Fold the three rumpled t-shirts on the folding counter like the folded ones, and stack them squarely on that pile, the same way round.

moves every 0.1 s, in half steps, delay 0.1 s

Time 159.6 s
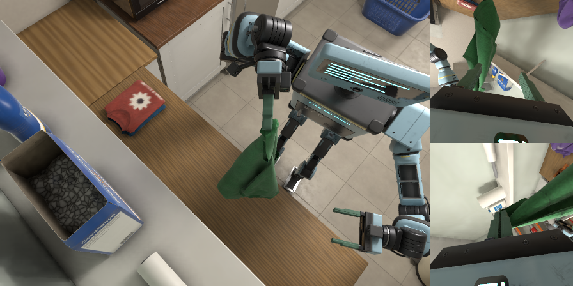C568 R531640314494526404520595525002e521687411 L594726277403508524476500403080e693776292

hold
hold
hold
hold
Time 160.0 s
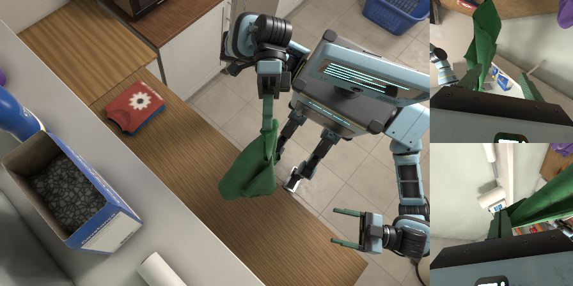C568 R531640314494526404520595525002e521687411 L594726277403508524476500403080e693776292

hold
hold
hold
hold
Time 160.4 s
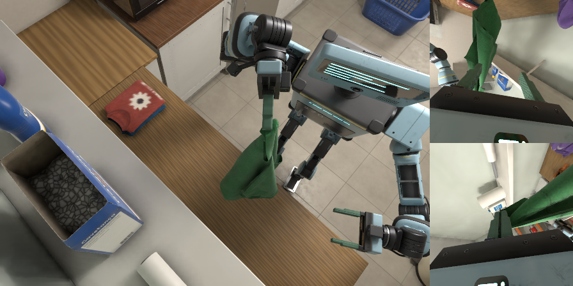C568 R531640314494526404520595525002e521687411 L594726277403508524476500403080e693776292

hold
hold
hold
hold
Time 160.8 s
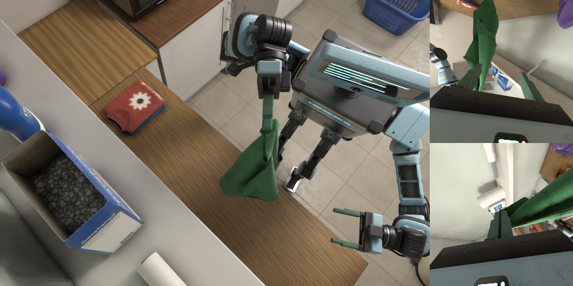C568 R531640314494526404520595525002e521687411 L594726277403508524476500403080e693776292

hold
hold
hold
hold
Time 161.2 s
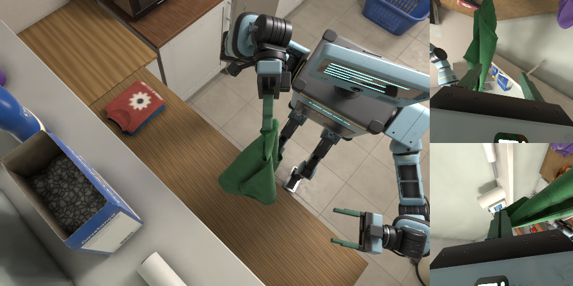C568 R531640314494526404520595525002e521687411 L594726277403508524476500403080e693776292

hold
hold
hold
hold
